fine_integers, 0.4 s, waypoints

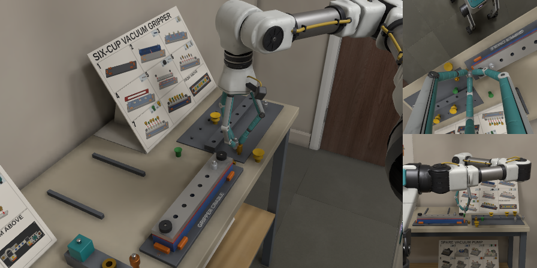R 441 -310 97, 0 0 -100, 87 49 0, 12, tips 0 -13 199, 11 6 199, -10 6 199. Base. Camera 149 382 659, 39 -71 -59, -88 -47 -2
44058,-30985,9686,15925,27069,-47,1205,0,-1293,19885,1094,638,19885,-1021,567,19920,0,0,0

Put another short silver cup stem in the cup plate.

46219,-20577,11451,15936,27102,35,0,0,-522,19640,-22,-39,19476,3,-9,19502,8,-6,1
